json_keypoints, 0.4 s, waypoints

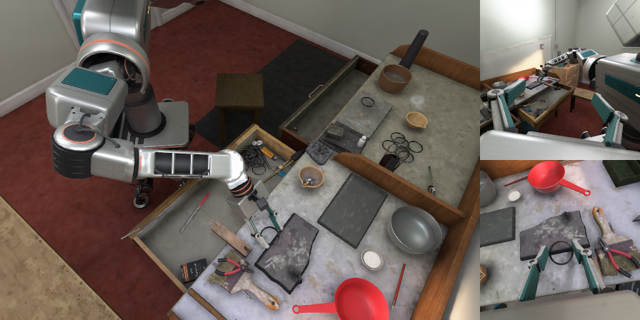R 524 -743 178, 42 -43 -80, -71 -70 0, 57. L 444 72 487, -22 -97 -7, -96 22 -19, 144. Camera 396 -1033 1007, 6 56 -83, 99 -10 1
{"right": {"points": [473.3, -691.2, 273.1, 551.7, -715.9, 177.5, 496.7, -770.0, 177.5]}, "left": {"points": [469.6, 188.5, 495.0, 365.3, 90.0, 471.5, 522.0, 53.2, 502.8]}}

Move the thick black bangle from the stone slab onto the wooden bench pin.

{"right": {"points": [378.3, -633.1, 266.1, 448.3, -679.0, 173.5, 389.8, -714.6, 172.3]}, "left": {"points": [469.2, 188.2, 495.5, 365.0, 89.6, 471.8, 521.7, 52.9, 503.4]}}
